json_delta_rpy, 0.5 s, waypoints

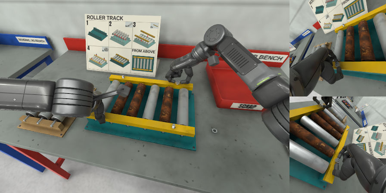R 638 -17 69, 0 0 -100, 2 100 0, 11, tips 18 29 107, 18 64 108, 7 45 63, -10 43 56, -22 42 51. L 418 239 69, 0 0 -100, -87 -49 0, 10, tips 18 -29 107, 18 -63 109, 6 -45 62, -10 -43 56, -22 -42 51. Base. Camera 164 19 455, 68 16 -71, 20 -98 -3

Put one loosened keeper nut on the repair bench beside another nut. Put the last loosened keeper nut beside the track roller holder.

{"right": {"position": {"x": 0.4, "y": -0.9, "z": 0.1}, "rotation": {"roll": -0.1, "pitch": 0.1, "yaw": -7.0}, "grip": 0.20, "thumb": {"thumb_x": -0.8, "thumb_y": -5.6, "thumb_z": -0.3}, "index": {"index_x": -0.7, "index_y": 6.7, "index_z": 0.0}, "middle": {"middle_x": -1.0, "middle_y": -1.4, "middle_z": 10.9}, "ring": {"ring_x": 0.1, "ring_y": -2.7, "ring_z": 6.8}, "little": {"little_x": 0.1, "little_y": -1.8, "little_z": 7.0}}, "left": {"position": {"x": 0.0, "y": -0.2, "z": -0.3}, "rotation": {"roll": 0.4, "pitch": 0.2, "yaw": -7.0}, "grip": 0.19, "thumb": {"thumb_x": -1.0, "thumb_y": 5.0, "thumb_z": 0.0}, "index": {"index_x": -1.0, "index_y": -7.0, "index_z": -1.0}, "middle": {"middle_x": 0.0, "middle_y": 1.0, "middle_z": 11.2}, "ring": {"ring_x": 0.1, "ring_y": 1.5, "ring_z": 7.2}, "little": {"little_x": 0.1, "little_y": 1.8, "little_z": 7.0}}}
